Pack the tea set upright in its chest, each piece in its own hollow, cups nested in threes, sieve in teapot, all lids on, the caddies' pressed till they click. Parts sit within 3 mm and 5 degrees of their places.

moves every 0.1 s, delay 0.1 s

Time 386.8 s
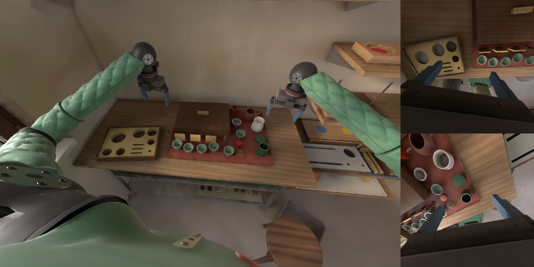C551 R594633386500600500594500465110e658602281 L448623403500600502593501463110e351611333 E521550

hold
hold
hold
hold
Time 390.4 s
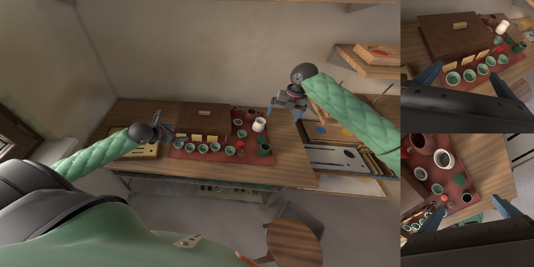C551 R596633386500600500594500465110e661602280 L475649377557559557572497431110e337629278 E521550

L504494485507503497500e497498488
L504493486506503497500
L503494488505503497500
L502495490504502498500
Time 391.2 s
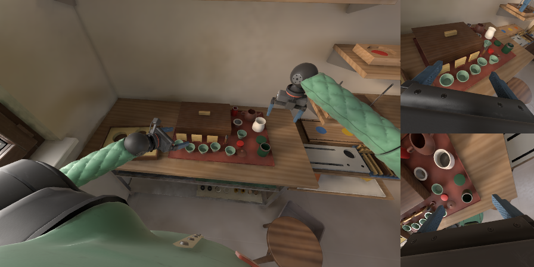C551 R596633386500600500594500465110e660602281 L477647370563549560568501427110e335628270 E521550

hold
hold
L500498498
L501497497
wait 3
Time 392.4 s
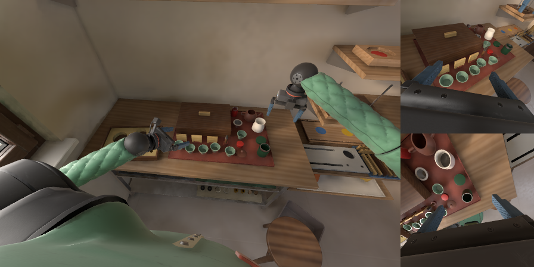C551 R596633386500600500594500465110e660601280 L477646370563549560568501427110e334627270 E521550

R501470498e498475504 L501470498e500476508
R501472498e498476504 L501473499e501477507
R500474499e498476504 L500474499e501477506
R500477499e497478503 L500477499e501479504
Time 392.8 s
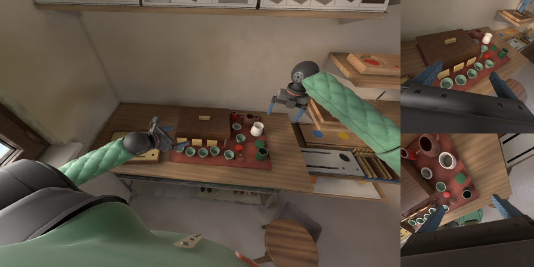C551 R596631386500600500594500465110e661601281 L478644370563549560568501427110e334627271 E521550

R500477499e497478503 L500476499e501478504
R501479498e497479502 L501479499e502479503
R501485498e497484502 L501485498e503484502
hold
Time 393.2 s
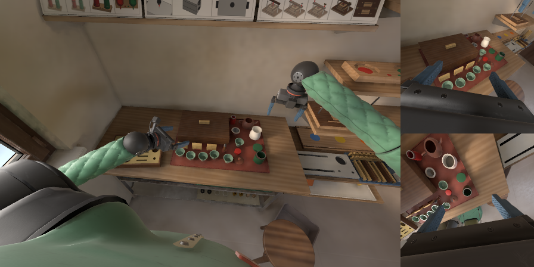C551 R596632386500600500594500465110e660601281 L477645370563549560568501427110e334627271 E521550

hold
hold
hold
hold
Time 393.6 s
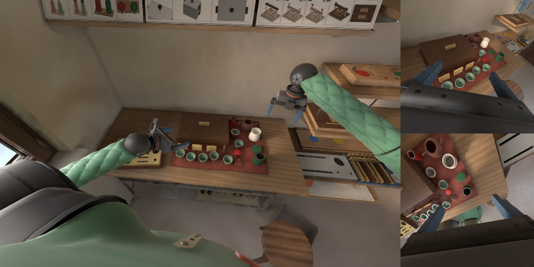C551 R596633386500600500594500465110e660602280 L478647370563549560568501427110e335628270 E521550

Le503505502
Le509515495
Le516524488
Le520528485
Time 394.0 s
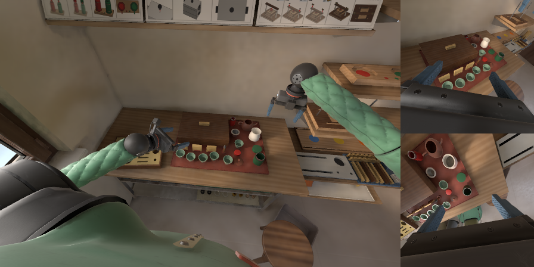C551 R596633386500600500594500465110e660602280 L477646369563549560568501427110e336630268 E521550

Le522528484
Le524529484
Le525528484
Le527529484
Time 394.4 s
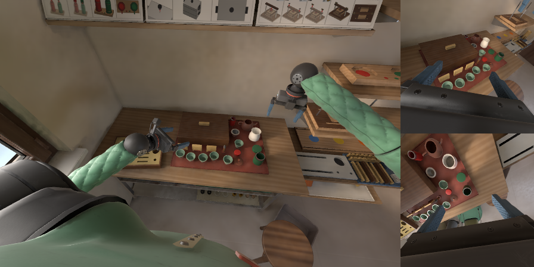C551 R596633386500600500594500465110e660602280 L477646370563549560568501427110e344641260 E521550

Le529528485
Le531529485
Le533528485
Le535528485
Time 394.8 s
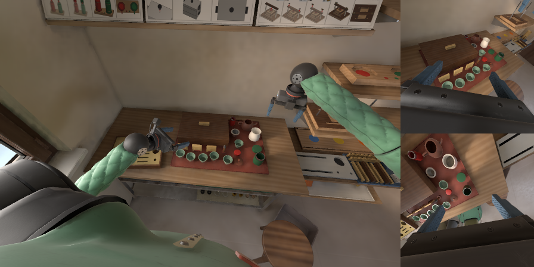C551 R596633386500600500594500465110e660602281 L477646370563549560568501427110e358654249 E521550

Le536527486
Le538527487
Le539525489
L500498499e541525489
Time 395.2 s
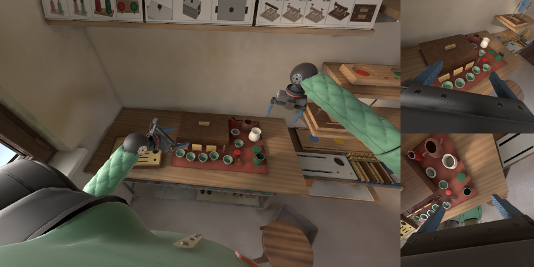C551 R596633386500600500594500465110e660602281 L477646370563549560568501427110e372663242 E521550

Le543524490
Le544522491
Le546521492
Le547519493
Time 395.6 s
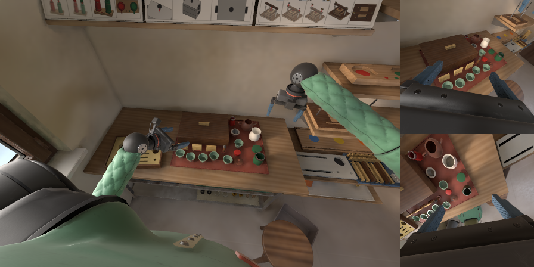C551 R596633386500600500594500465110e660602281 L477646370563549560568501427110e389672236 E521550

Le547518495
L500499499500500500500e537513498
hold
hold
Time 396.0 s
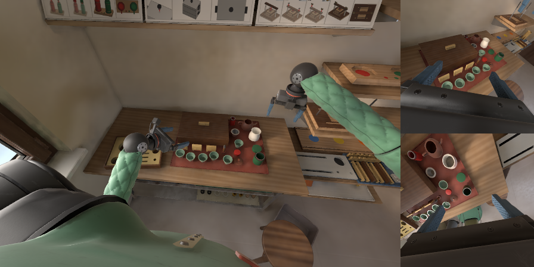C551 R596633386500600500594500465110e660602281 L477646370563549560568501427110e401676233 E521550

hold
hold
B500500503
B500502513
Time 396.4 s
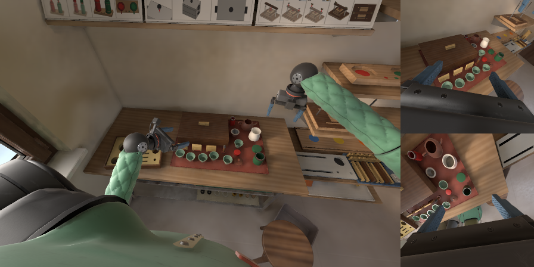C551 R596633386500600500594500465110e660602281 L477646370563549560568501427110e402676232 E521550

B499504526
B498506540
B498508551
B498509563
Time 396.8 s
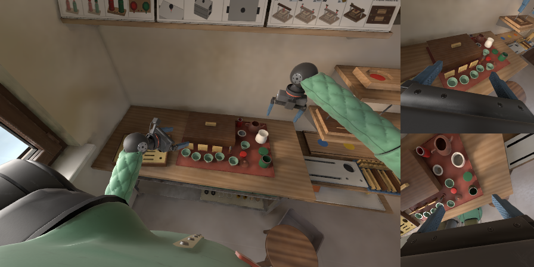C551 R595633386500600500594500465110e657602285 L477646370563549560568501427110e400676231 E521550

B497511571
B497512576
B497512580
B496512581
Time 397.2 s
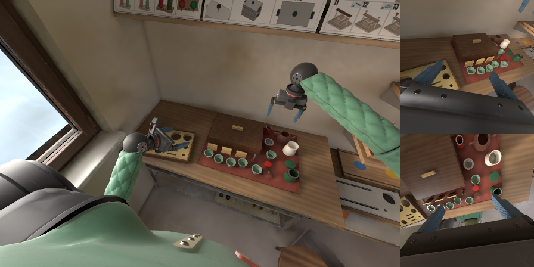C551 R596633386500600500594500465110e657602285 L477646370563549560568501427110e401676230 E521550

B496512581
B497512575
B497511568
B497509560
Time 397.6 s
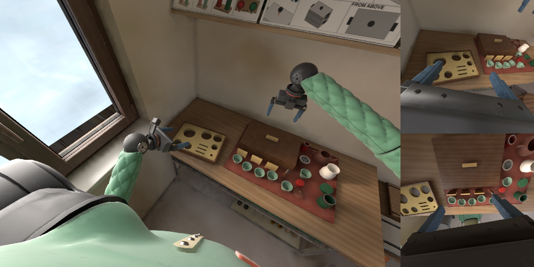C551 R596633386500600500594500465110e660602281 L477646369564549560568501427110e402676232 E521550

B498507548
B499505535
B499504522
hold
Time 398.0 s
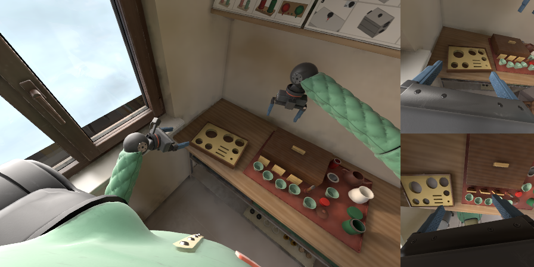C551 R596633386500600500594500465110e660602281 L478646370564549560568501427110e403676232 E521550

hold
hold
hold
hold
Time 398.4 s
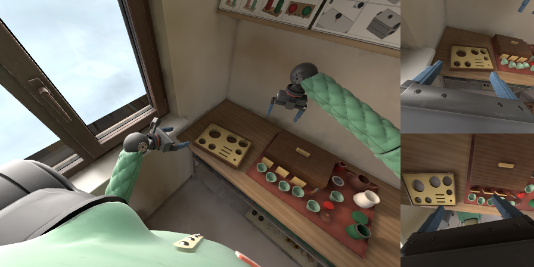C551 R596633386500600500594500465110e659602281 L477646370563549560568501427110e402676233 E521550

hold
hold
E488501
E461503
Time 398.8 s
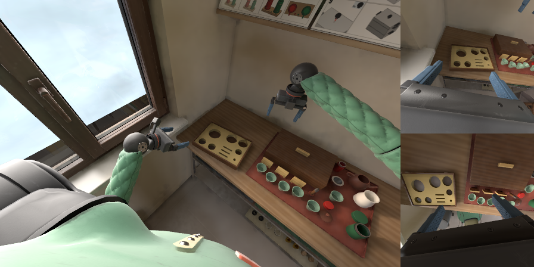C551 R596633386500600500594500465110e660602281 L477646370563549560568501427110e402676232 E521550

E428505
E400506
E390507
E399506
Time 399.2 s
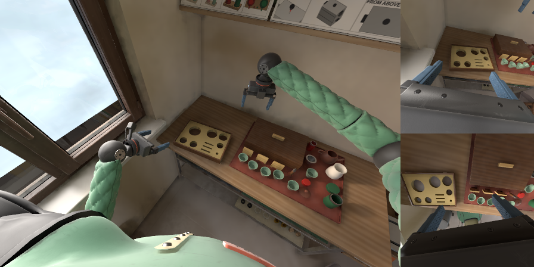C552 R547633408500600500600500493110e639602325 L438646358544549575586501449110e406676205 E505551

E429505
hold
hold
hold
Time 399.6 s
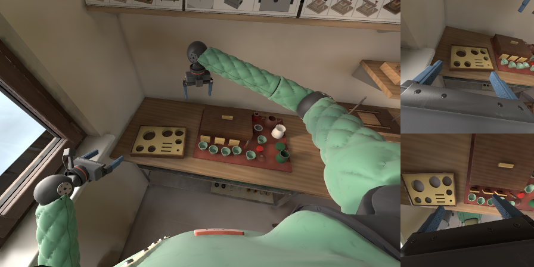C553 R493632414500600500597500522110e605601362 L404645335520549585597501477110e417676179 E488552

hold
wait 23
R500500498500499500500
R501502496500497500500
R502506494500495500500
